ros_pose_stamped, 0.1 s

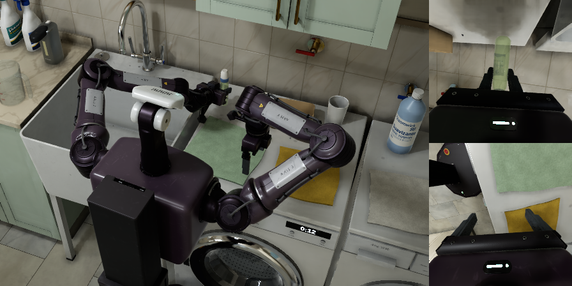R 379 -166 141, 0 0 -100, 100 -6 0, 110. L 711 78 101, 92 -15 -36, 15 99 -2, 31. Base. Camera -737 -508 1361, 65 28 -70, 41 -91 1
right_pose: {position: {x: 0.3791, y: -0.1659, z: 0.1414}, orientation: {x: -0.727, y: -0.687, z: -0.001, w: 0.001}}
right_gripper: {position: 0.1100}
left_pose: {position: {x: 0.7108, y: 0.0784, z: 0.1009}, orientation: {x: 0.056, y: 0.824, z: -0.051, w: 0.561}}
left_gripper: {position: 0.0312}
base: {forward: 0.0000, left: 0.0000, turn_left: 0.000}

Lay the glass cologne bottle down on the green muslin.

right_pose: {position: {x: 0.3791, y: -0.1660, z: 0.1415}, orientation: {x: -0.727, y: -0.687, z: 0.000, w: 0.001}}
left_pose: {position: {x: 0.7029, y: 0.0757, z: 0.1067}, orientation: {x: 0.017, y: 0.840, z: -0.056, w: 0.539}}
left_gripper: {position: 0.0237}
base: {forward: -0.0001, left: 0.0002, turn_left: 0.000}
